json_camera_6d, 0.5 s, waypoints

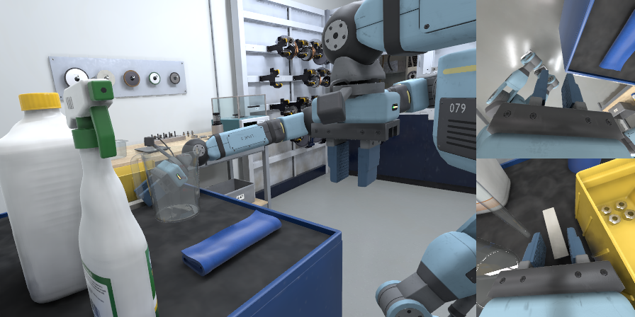R -234 93 692, -69 63 -37, -56 -14 82, 40. L 156 19 375, 8 97 21, -71 -9 70, 27. Camera 244, -8 -97 -21
{"right": {"position": [-0.234, 0.093, 0.692], "rotation": [-0.463, -0.765, -0.448, -0.561, -0.138, 0.816], "gripper": 0.040}, "left": {"position": [0.156, 0.019, 0.375], "rotation": [-0.704, 0.202, -0.681, -0.706, -0.094, 0.702], "gripper": 0.027}}

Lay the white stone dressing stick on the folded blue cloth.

{"right": {"position": [-0.234, 0.093, 0.692], "rotation": [-0.463, -0.765, -0.448, -0.561, -0.139, 0.816], "gripper": 0.034}, "left": {"position": [0.156, 0.019, 0.375], "rotation": [-0.704, 0.202, -0.681, -0.706, -0.094, 0.702], "gripper": 0.027}}
